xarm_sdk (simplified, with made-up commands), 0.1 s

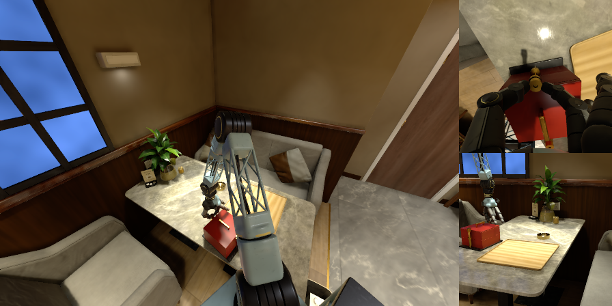R 605 -142 159, 0 0 -100, -1 -100 0, 19, tips 0 -22 175, 30 116 164, 0 20 177, -30 113 167. Base. Camera 12 150 1090, 67 -50 -55, -60 -80 0
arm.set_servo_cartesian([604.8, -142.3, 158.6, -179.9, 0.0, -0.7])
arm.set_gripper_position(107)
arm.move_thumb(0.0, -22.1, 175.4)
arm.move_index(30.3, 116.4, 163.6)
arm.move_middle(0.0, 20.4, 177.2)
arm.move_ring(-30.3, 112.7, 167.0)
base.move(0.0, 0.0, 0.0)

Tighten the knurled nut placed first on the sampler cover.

arm.set_servo_cartesian([604.5, -142.0, 159.5, -179.9, 0.0, -14.2])
arm.set_gripper_position(24)
arm.move_thumb(0.0, -0.5, 166.5)
arm.move_index(30.3, 108.5, 169.0)
arm.move_middle(0.0, -9.4, 163.4)
arm.move_ring(-30.3, 109.4, 169.3)
base.move(0.0, -0.1, 0.0)
